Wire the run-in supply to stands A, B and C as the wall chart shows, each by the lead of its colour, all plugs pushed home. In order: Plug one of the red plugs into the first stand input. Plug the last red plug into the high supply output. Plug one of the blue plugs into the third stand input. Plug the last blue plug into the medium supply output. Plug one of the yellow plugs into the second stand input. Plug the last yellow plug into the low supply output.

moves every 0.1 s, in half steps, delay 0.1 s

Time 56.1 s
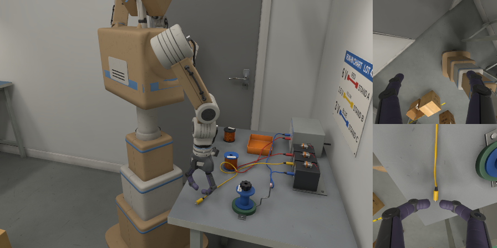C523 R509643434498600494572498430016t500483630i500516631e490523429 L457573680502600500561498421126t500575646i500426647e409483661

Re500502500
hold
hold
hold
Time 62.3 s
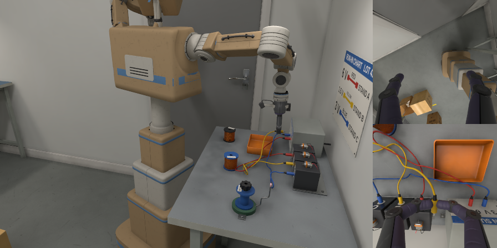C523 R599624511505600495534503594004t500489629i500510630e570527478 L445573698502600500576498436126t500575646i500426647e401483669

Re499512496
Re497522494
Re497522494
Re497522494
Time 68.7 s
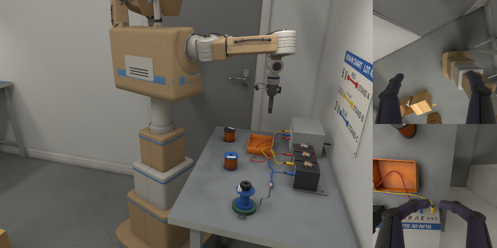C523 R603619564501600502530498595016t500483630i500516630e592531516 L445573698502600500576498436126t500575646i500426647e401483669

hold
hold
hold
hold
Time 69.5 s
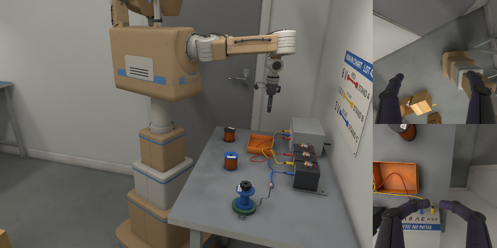C523 R602618565500600502531498595016t500483630i500516630e592531516 L445573698502600500576498436126t500575646i500426647e401483668

hold
hold
hold
hold
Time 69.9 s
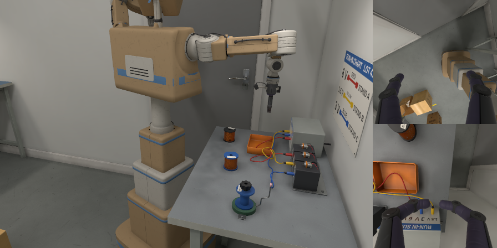C523 R602618565500600502531498595016t500483630i500516630e592531516 L445573698502600500576498436126t500575646i500426647e401483668

done
